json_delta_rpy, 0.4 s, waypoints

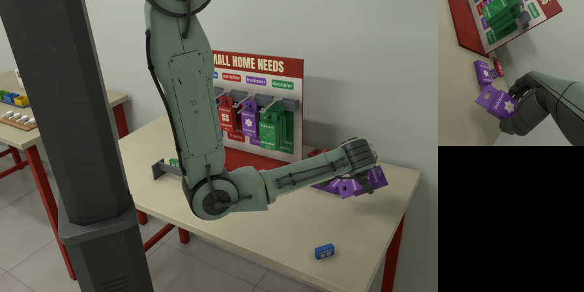R 579 114 872, 50 4 -87, 35 90 25, 52, tips 19 19 149, 31 91 150, 8 91 149, -13 51 68. Base. Camera -78 -659 1522, 26 84 -47, 94 -34 -9

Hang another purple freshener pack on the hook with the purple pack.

{"arm": {"position": {"x": 10.1, "y": 25.9, "z": 15.2}, "rotation": {"roll": 17.9, "pitch": 1.9, "yaw": -18.0}, "grip": 0.33, "thumb": {"thumb_x": 1.2, "thumb_y": 16.0, "thumb_z": -2.1}, "index": {"index_x": -1.3, "index_y": -8.1, "index_z": -1.2}, "middle": {"middle_x": -0.3, "middle_y": -7.2, "middle_z": -1.8}, "ring": {"ring_x": 0.0, "ring_y": -0.8, "ring_z": 0.5}}, "base": {"forward": 0.1, "left": 0.0, "turn_left": 0.0}}
